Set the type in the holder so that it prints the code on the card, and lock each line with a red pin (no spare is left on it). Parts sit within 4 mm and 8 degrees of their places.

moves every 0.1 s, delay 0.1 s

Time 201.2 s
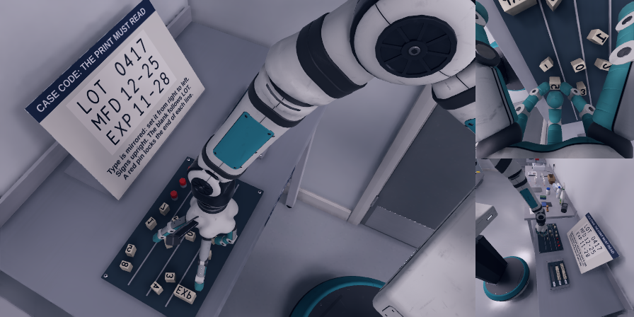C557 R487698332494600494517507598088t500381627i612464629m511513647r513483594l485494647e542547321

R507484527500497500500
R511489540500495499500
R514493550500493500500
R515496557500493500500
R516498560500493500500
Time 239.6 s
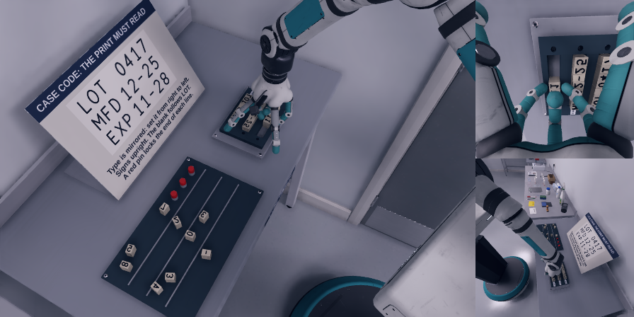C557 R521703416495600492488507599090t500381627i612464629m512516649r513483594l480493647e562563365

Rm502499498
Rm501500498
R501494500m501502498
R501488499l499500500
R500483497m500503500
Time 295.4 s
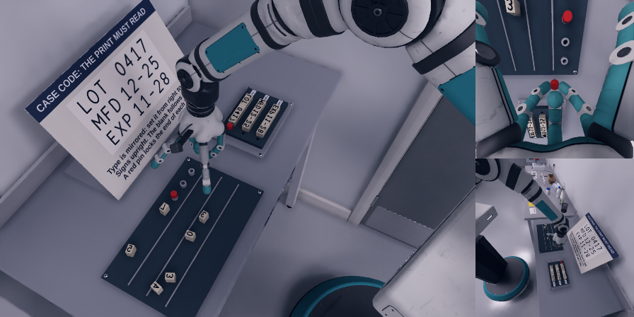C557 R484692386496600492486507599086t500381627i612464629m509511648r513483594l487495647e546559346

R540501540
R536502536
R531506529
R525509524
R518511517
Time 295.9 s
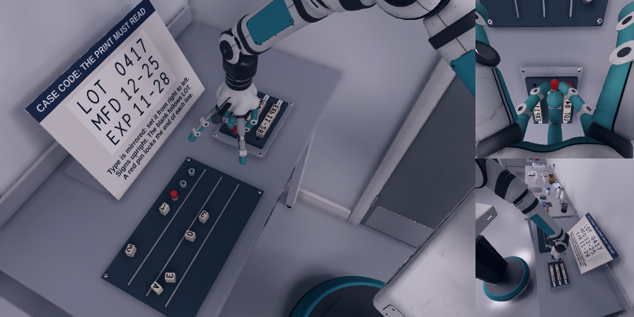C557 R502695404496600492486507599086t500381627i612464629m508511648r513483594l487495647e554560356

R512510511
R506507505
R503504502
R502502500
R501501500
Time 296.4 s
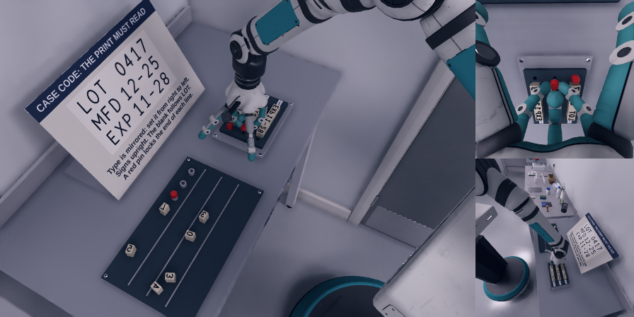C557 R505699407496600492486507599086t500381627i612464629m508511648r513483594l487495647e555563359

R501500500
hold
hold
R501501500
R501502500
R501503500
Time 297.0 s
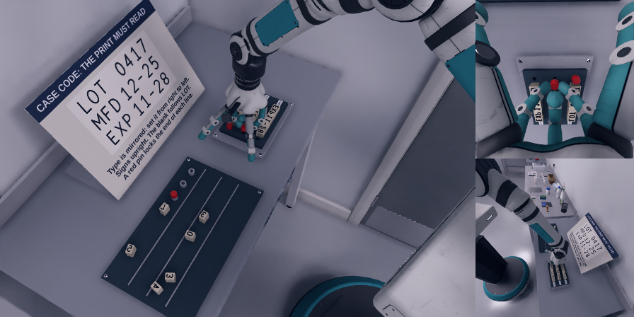C557 R505700407496600492486507599086t500381627i612464629m508511648r513483594l487494647e555564359

R500503500
R501503500
R501502500
R501502500
R501502500
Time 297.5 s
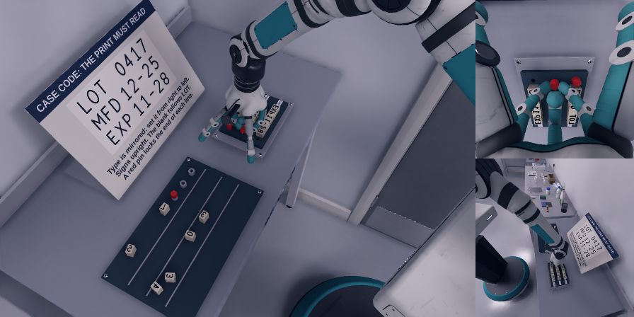C557 R505702407496600492486507599086t500381627i612464629m508511648r513483594l488494647e554565360

hold
Rm498499499l501503499
Rm497498498l501506499
Rm496497497l501508498
Rm500503498l496503499
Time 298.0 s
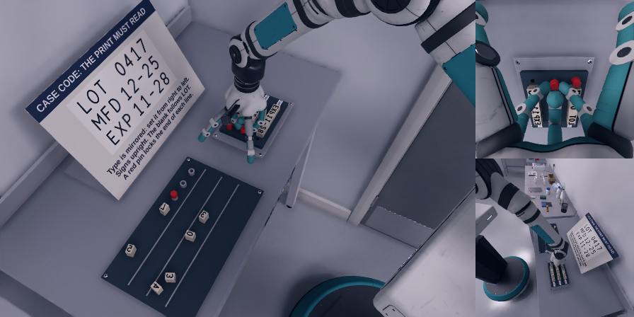C557 R505702407496600492486507599087t500381627i612464629m509512648r513483594l487495647e554565360

Rm503506500l493500500
Rm505507500l492496500
Rm505506501l493493500
Rm501501500l499496500
Rm499498500l502500500
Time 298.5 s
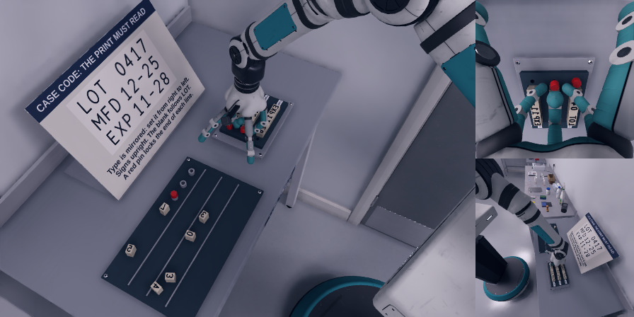C557 R505702407496600492486507599092t500381627i612464629m513518647r513483594l479491647e554565360

hold
Rl502502500
hold
Rl500501500
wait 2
R502494499
R502489498
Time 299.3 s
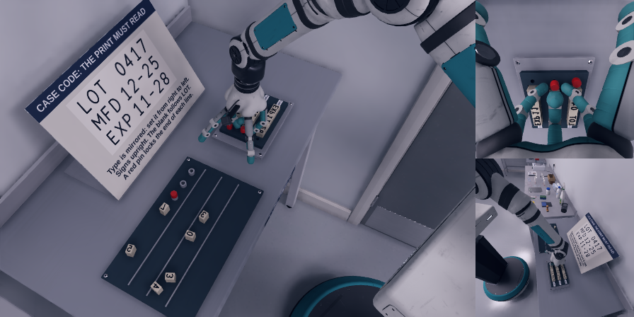C557 R505701407496600492486507599090t500381627i612464629m512516647r513483594l481494647e554565360

R501488499
R501490499
hold
hold
hold
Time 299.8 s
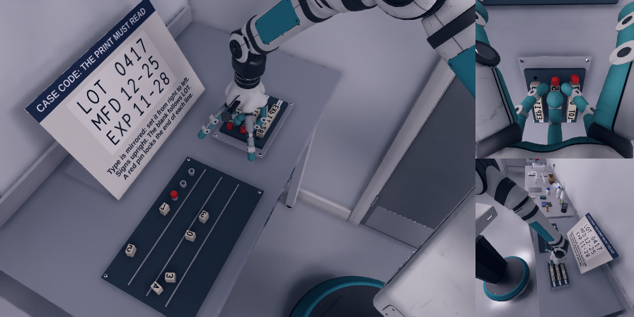C557 R505698407496600492486507599090t500381627i612464629m512516647r513483594l481494647e555562359

hold
Rm495493500l508503500
hold
Rm495493499l508503499
Rm496494499l507502499
Rm497496499
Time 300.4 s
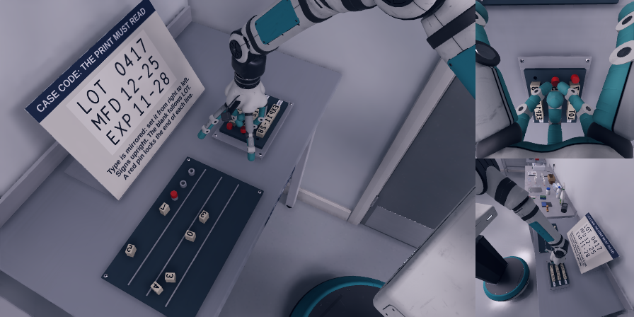C557 R505698407496600492486507599084t500381627i612464629m506508647r513483594l490497647e555562359

hold
hold
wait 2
R501501500
R501503500
R501505500
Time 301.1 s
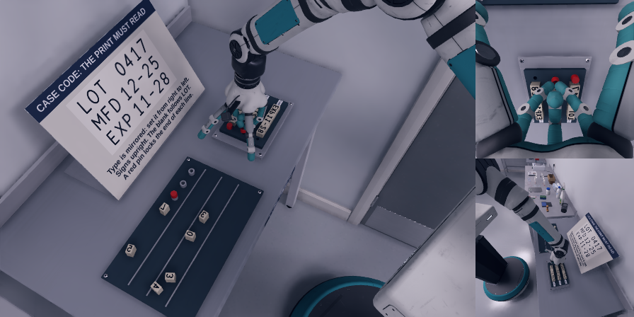C557 R505699407496600492486507599082t500381627i612464629m505506647r513483594l492497647e555563359

R501506500
R501507500l501501500
R502508499499499500500m500502501l502502499
R502509498m500504502l503504498
R502510498m501506503l505506497
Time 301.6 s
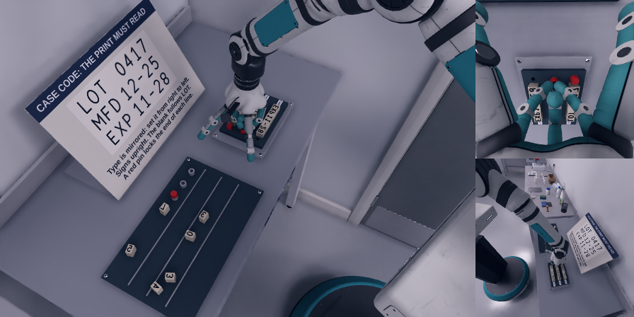C557 R505700407496600492485507599081t500381627i612464629m504504645r513483594l491495648e554564360

R502509499500500500500m501507504l506508496
R502507499m500508505l507509495
hold
hold
hold
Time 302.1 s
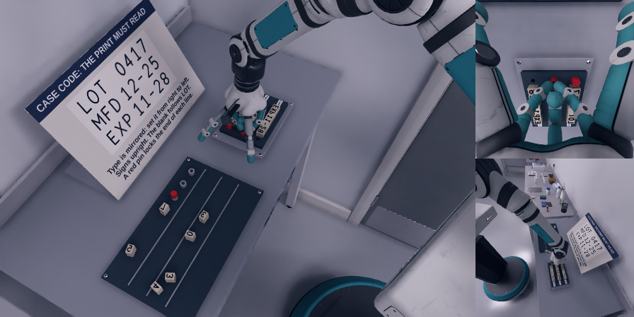C557 R504701407496600493485507599081t500381627i612464629m503504646r513483594l490496648e554565360

R502504499
R502501499
R502499500
R502497500m502502500l503499499
Rm503504500l503495498
R501498500m503503500l501495500
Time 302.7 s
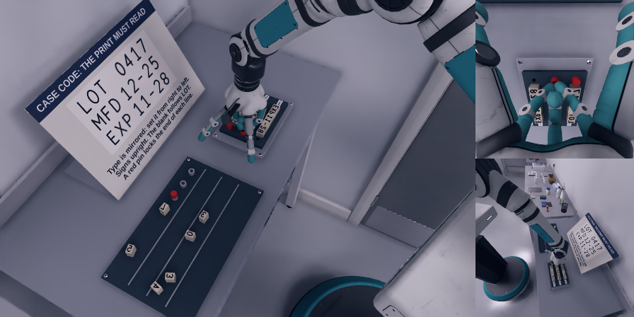C557 R505700407496600492485507599083t500381627i612464629m506508647r513483594l493498646e554564359

Rm500500499l499499500
Rm499498499
Rm505507500l491499501
Rm505507501l492498501
Rm505507501l492497501
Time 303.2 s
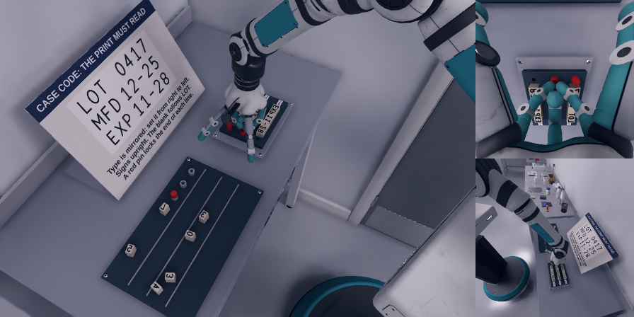C557 R505700407496600492485507599086t500381627i612464629m508510647r513483594l490497646e554563359

Rm503504500l492497500
hold
Rl496499500
hold
hold
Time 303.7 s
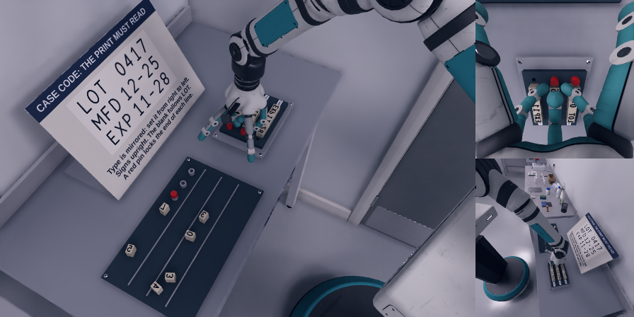C557 R505700407496600492485507599090t500381627i612464629m512516647r513483594l481494646e554563359

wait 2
R501502499
R501504498
R501505498
R501505499
R501504500
R502503500
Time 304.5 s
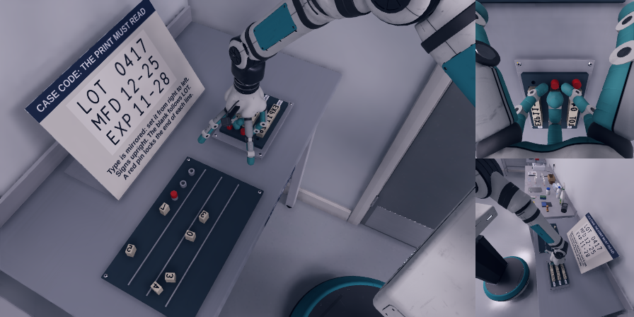C557 R504703407496600492485507599090t500381627i612464629m512516647r513483594l481494646e554565360

hold
hold
hold
Rm495494500l508503500
hold
Rl507502500
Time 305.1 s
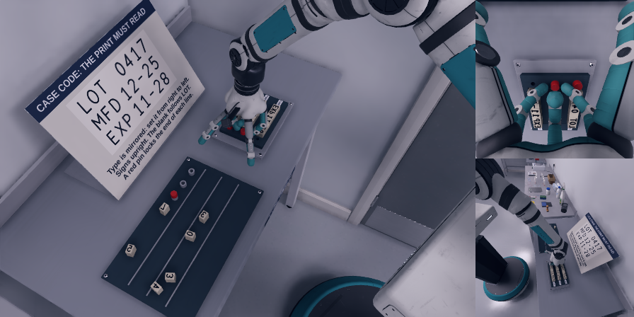C557 R505703407496600492485507599089t500381627i612464629m510514647r513483594l483495647e554565360

Rm496494498l504501499
Rm494492496l506502498
Rm493490495l509503497
Rm491489493l511505495
Rm490488491l512506493
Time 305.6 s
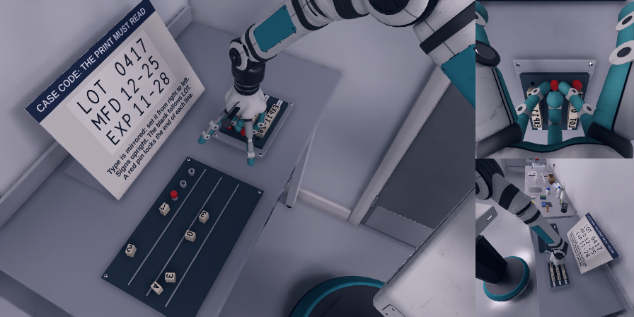C557 R505703407496600492485507599087t500381627i612464629m509511648r513483594l487495648e554565360

R501500499m489488491l513507492
Rm488489491l512508492
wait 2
R501498499
R501497499
R501497499
R501496500
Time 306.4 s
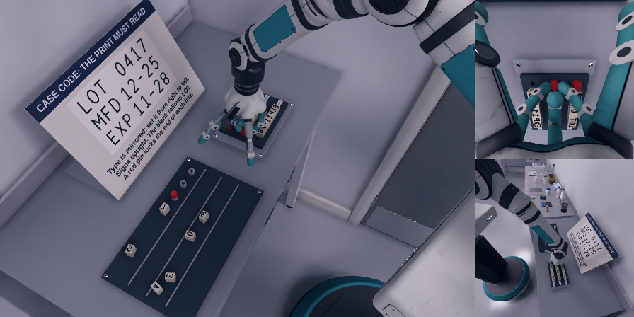C557 R504703406496600492485507599086t500381627i612464629m508511648r513483594l486495648e554565360

R501496500
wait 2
Rm504506500l497499500
Rm505507500l495498500
Rm505507500l494498500
Rm503504501
Rm501500500l499500500
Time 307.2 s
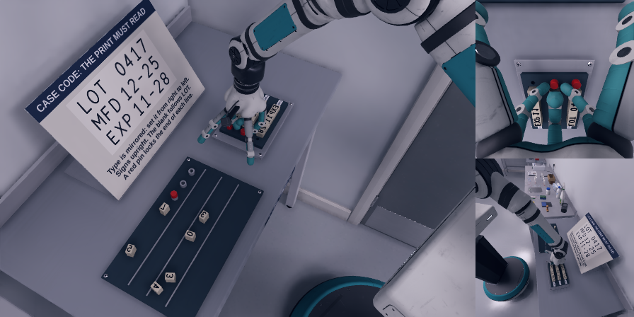C557 R504702406496600492485507599091t500381627i612464629m512518648r513483594l481494648e554565359

Rm499498499l500500499
hold
Rm499499499
Rl500500499
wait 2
R502494499
R501489499
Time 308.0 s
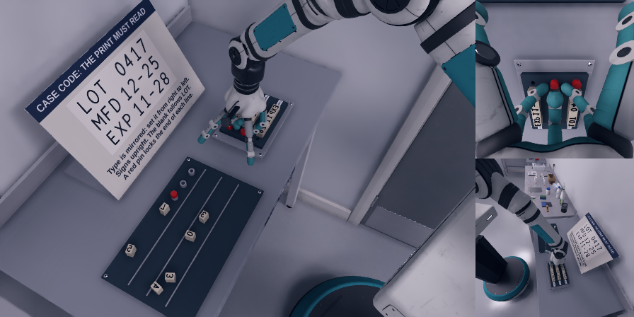C557 R504701406496600492485507599090t500381627i612464629m512516647r513483594l481494646e554564359

R500483498
R498481496
R491483489
R483487481
R475492470
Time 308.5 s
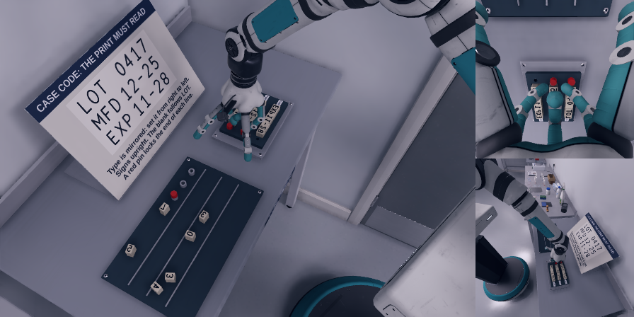C557 R500693402496600492485507599090t500381627i612464629m512516647r513483594l481494646e553559355

R469495463
R464497458
R463498457
R463499457
R464499458
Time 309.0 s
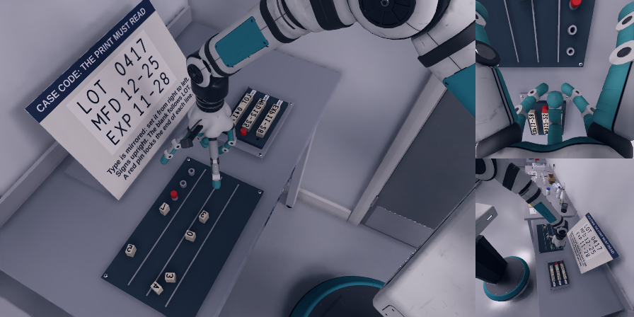C557 R481692380496600493485507599090t500381627i612464629m512516647r513483594l481494646e544559343

R466500461
R469502465
R475506471
R481509477
R488509483
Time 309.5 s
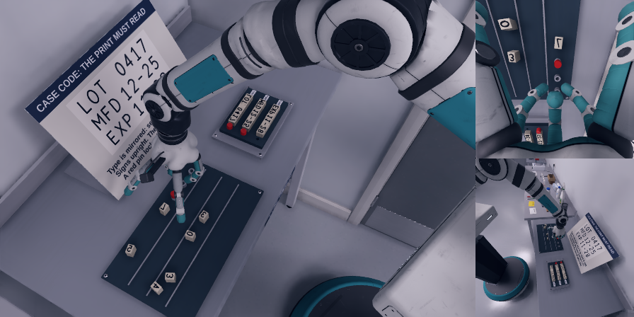C557 R465695363497600492485507599090t500381627i612464629m512516647r513483594l481494646e536564335

R492507489
R497506494
R499504497
R500502499
hold
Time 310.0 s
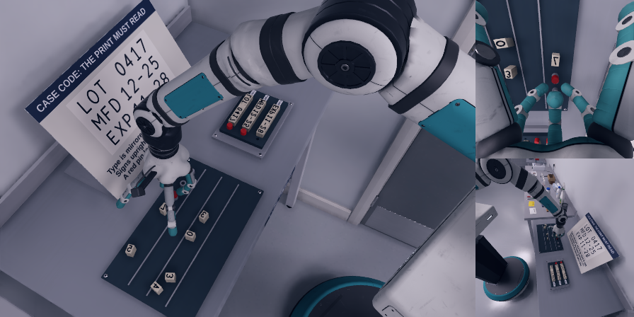C557 R462699359496600492485507599090t500381627i612464629m512516647r513483594l481494646e533567333

hold
hold
R502505501
R502510502500501500500
R502512501
R501510500
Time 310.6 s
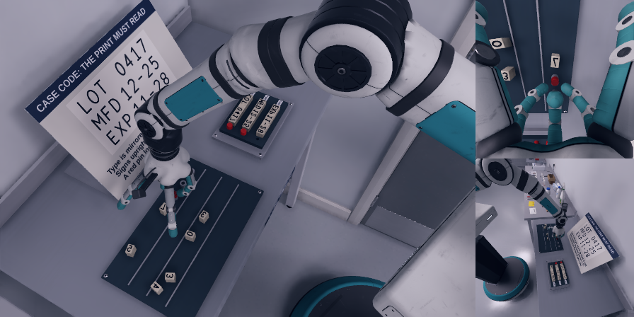C557 R462702360496600492486507599090t500381627i612464629m512516647r513483594l481494646e533570334

R501507500
R501504500
hold
hold
hold
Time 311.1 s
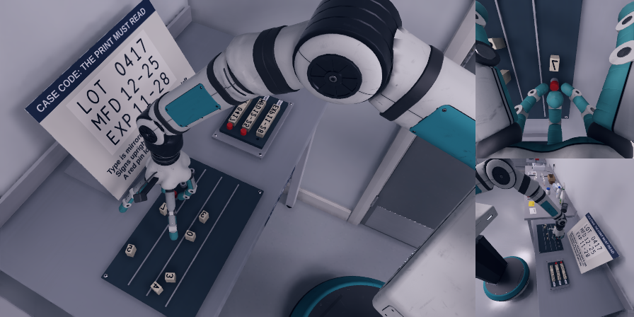C557 R462705360496600492486507599090t500381627i612464629m512516647r513483594l481494646e532572334

R502499500m497495500l505502500
hold
hold
hold
Rm498498499l503501500
Rm496497498l505501499
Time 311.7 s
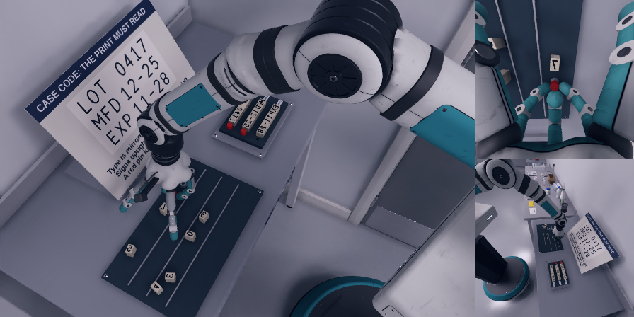C557 R462705360496600492486507599087t500381627i612464629m510512647r513483594l485495647e532572334

Rm495497497l506502498
Rm495496496l507502497
Rm494496496
Rm494495496l507504496
hold
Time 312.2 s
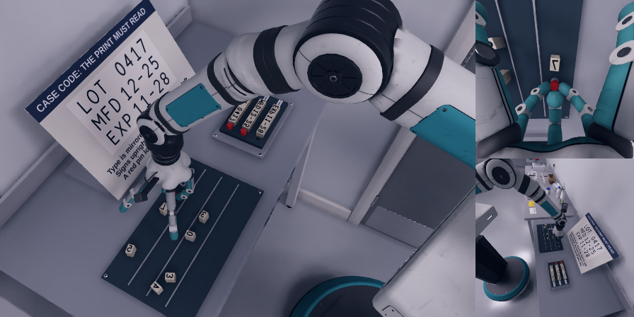C557 R462705360496600492486507599087t500381627i612464629m508512646r513483594l487494647e532572334

hold
R501492500
R501485500
R503479501
R507476504
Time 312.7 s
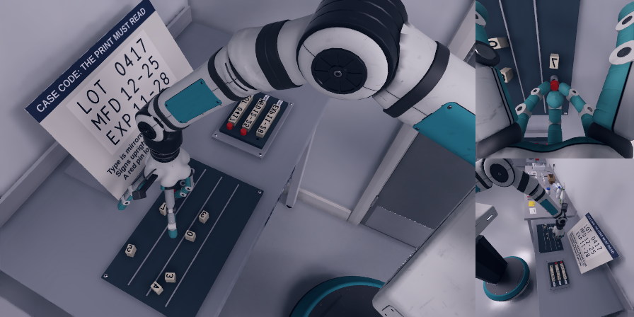C557 R462699360496600492486507599087t500381627i612464629m508512646r513483594l487494647e533568334

R514478511
R523482518
R534489525
R542493532
R547497537
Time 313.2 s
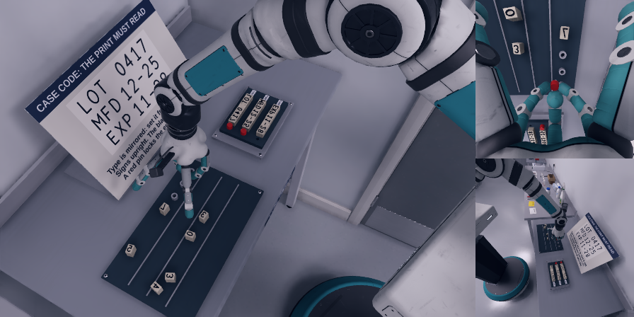C557 R476692371496600492486507599087t500381627i612464629m508512646r513483594l487494647e542558339

R548498539
R549499538
R548499537
R544501534
R539502531500499500500
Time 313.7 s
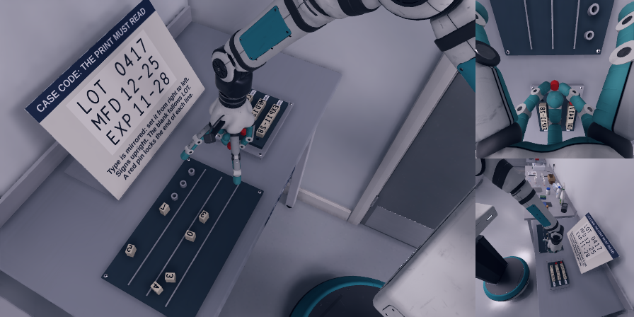C557 R503693393495600492486507599087t500381627i612464629m508512646r513483594l487494647e553553350

R533506526
R527510521
R519511514
R513510510
R508507505
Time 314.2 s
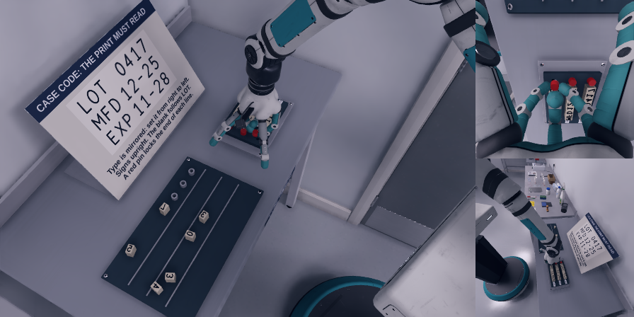C557 R514698402496600492485508599087t500381627i612464629m508512646r513483594l487494647e558556357

R505505502
hold
R501501500
hold
hold
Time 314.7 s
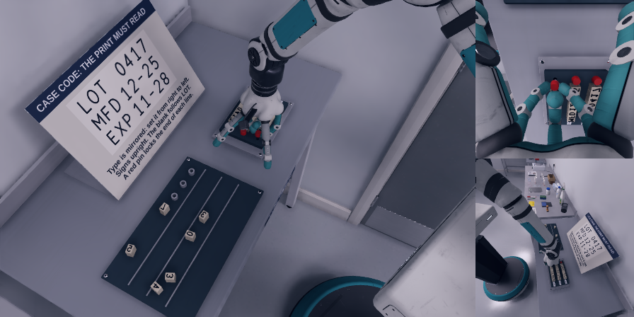C557 R514699402496600492485507599087t500381627i612464629m508512646r513483594l487494647e558557358

hold
R501500499
R501501499
R501503500
R501503500
R501503500
R501502500
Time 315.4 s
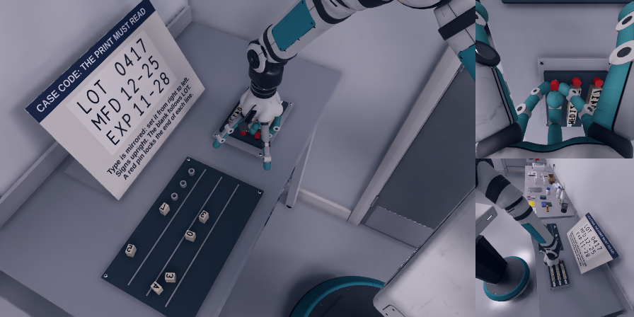C557 R514701402496600492485507599087t500381627i612464629m508512646r513483594l487494647e558558359

R501502500
R501502500
hold
hold
hold
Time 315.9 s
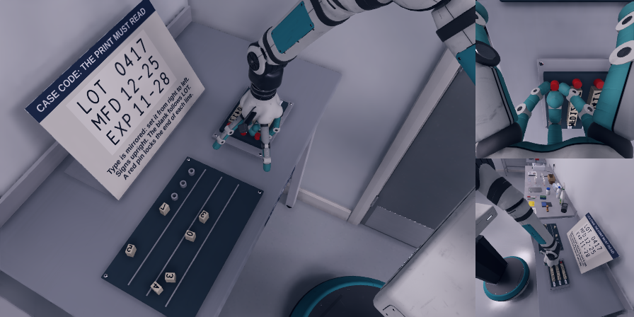C557 R514702402496600492485507599087t500381627i612464629m508512646r513483594l487494647e558559359

Rm504506500l493498500
Rm505507500l492497500
Rm505507500l492497500
Rm503504500l495499500
Rm500499500l500501500
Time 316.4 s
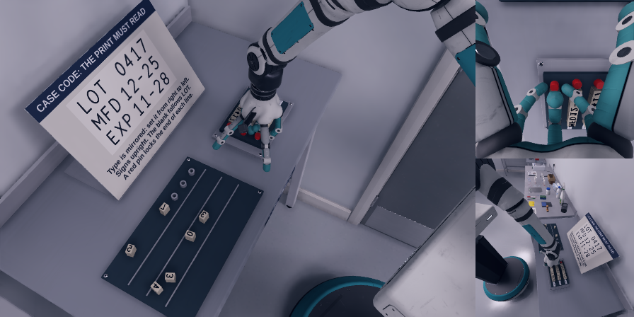C557 R514702402496600492485507599092t500381627i612464629m513519646r513483594l479492647e557559359

Rl501502500
hold
hold
hold
R501494500
R502488500
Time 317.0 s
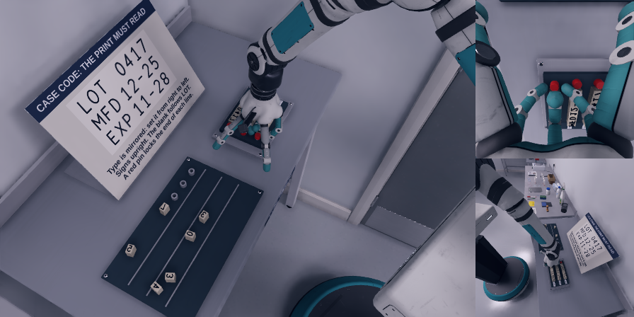C557 R514701402496600492485507599091t500381627i612464629m512517646r513483594l480493647e558559359

R502487500
R502491500
R501495500
hold
hold
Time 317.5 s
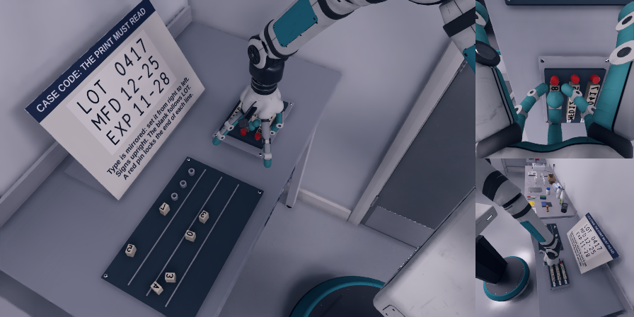C557 R514698402496600492485507599091t500381627i612464629m512517646r513483594l480493647e559556358

hold
Rm495493500l508503500
hold
Rm495493500l508503500
Rm495493499l507502499
Rm497495500
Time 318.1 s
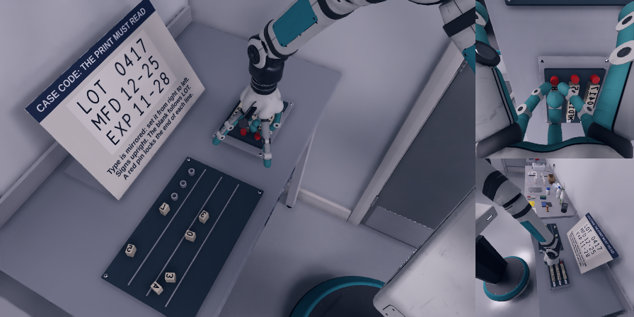C557 R514698402496600492485507599084t500381627i612464629m506509646r513483594l490497647e559556358

Rm498497500
hold
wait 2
R501501499
R501504500
R502505500
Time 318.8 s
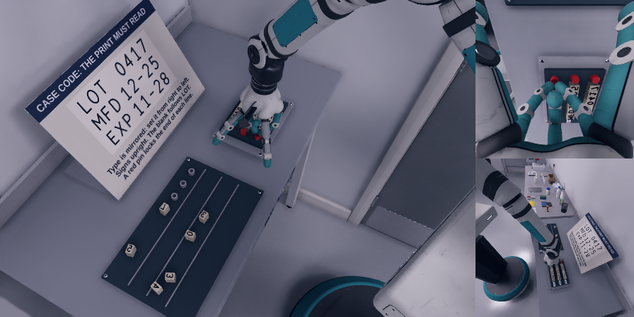C557 R514698402496600492485507599082t500381627i612464629m504506646r513483594l492497646e558557358

R502505500
R502507499m501500501l501501501
R502508499
R502508498m502501501l502501501
R501508498l500501501
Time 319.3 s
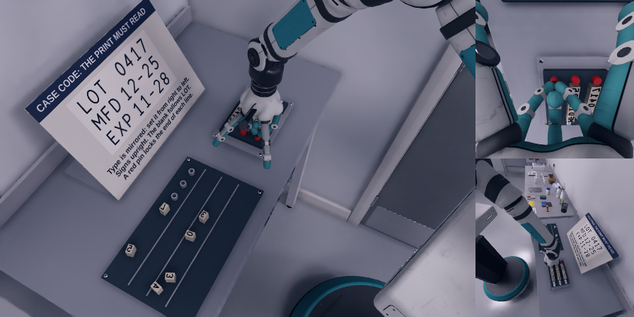C557 R514700402496600492485507599082t500381627i612464629m505506647r513483594l493498647e558558359

R501507498m500502501l498501501
Rl496501501
hold
hold
hold
R502503499
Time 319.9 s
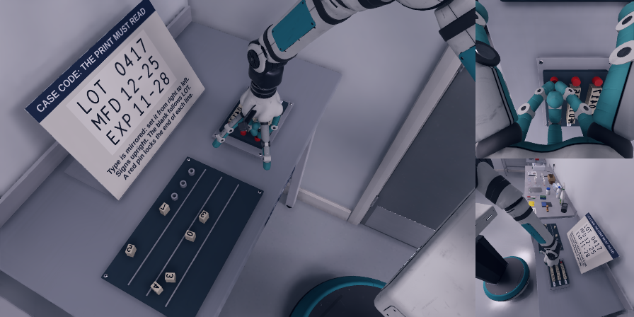C557 R514701402496600492485507599082t500381627i612464629m505506646r513483594l493497646e558559359

R502501499
R502498499m500501500l499500500
R502496499l499500501
R502496499m500501500
hold
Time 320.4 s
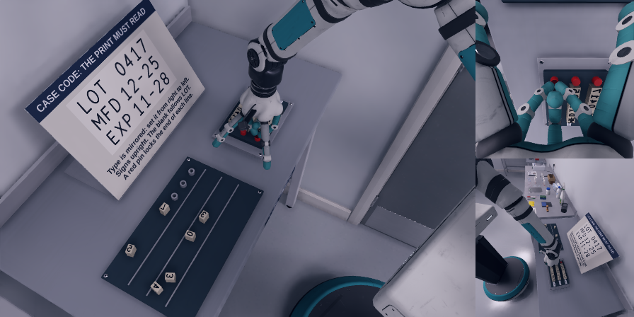C557 R514700402496600492485507599083t500381627i612464629m505507646r513483594l492497647e558558358

Rm500500501
R501499500m500499500l501500499
Rm505507501l492497501
hold
Rm505507501l492497501
Rm505506500l492498500
Rm503504499l495499499
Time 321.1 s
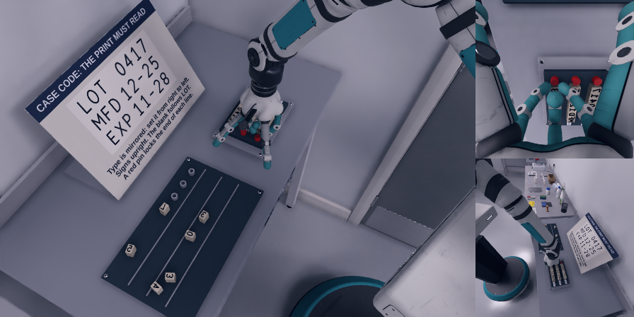C557 R514700402496600492485507599089t500381627i612464629m510514647r513483594l484495648e558557358

Rl497499499
hold
hold
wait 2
R501502499
R500505498
